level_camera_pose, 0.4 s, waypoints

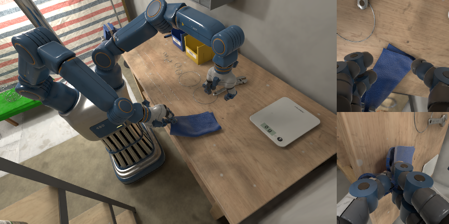R -72 550 376, 66 70 27, 65 -72 26, 0, tips 0 -8 116, 17 7 119, -17 7 119. L 134 498 451, 0 100 0, 72 1 -69, 50, tips 0 37 116, 15 -35 117, -15 -35 117. Camera 642, -12 80 59, 99 14 0
R482637344566570527565428526000t500500500i500500500m500500500 L534625363500600500572501431050t500500500i500500500m500500500

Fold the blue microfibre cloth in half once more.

R483634345566570527564428527000t500514489i499490494m501490494 L534625363500600500572501431049
